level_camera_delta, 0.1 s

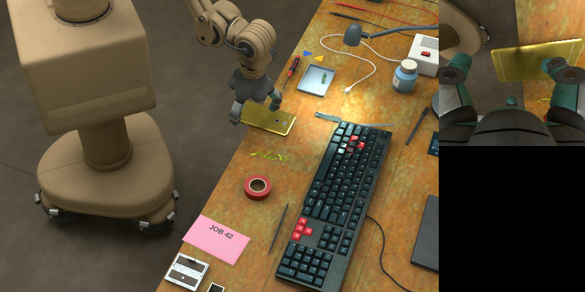R 54 1033 1037, -4 100 9, 45 10 -89, 109, tips 0 -75 119, 52 30 119, -51 30 120. Camera 1080, -2 75 66, 100 2 0

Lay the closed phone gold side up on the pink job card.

R495501506503483502499t500499500i499500500m501500500
